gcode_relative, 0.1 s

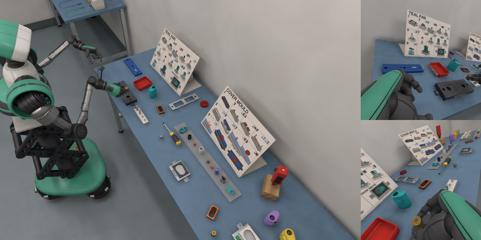R 539 -66 95, 77 23 -60, 28 -96 -1, 8, tips 15 30 124, 15 61 125, 7 45 62, -10 43 56, -22 42 51. L 460 267 128, -6 -82 -58, -100 8 0, 30, tips 15 -16 125, 16 -78 125, 6 -44 74, -10 -40 66, -22 -39 60. Base. Camera 218 -1270 1237, 33 54 -77, 86 -51 1

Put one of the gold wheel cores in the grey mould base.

T1 G91 G1 X-0.5 Y-0.2 Z-0.8 A0.0 B0.0 C0.0 S0.0
T2 G91 G1 X0.0 Y0.0 Z0.0 A0.0 B0.0 C0.0 S30.2
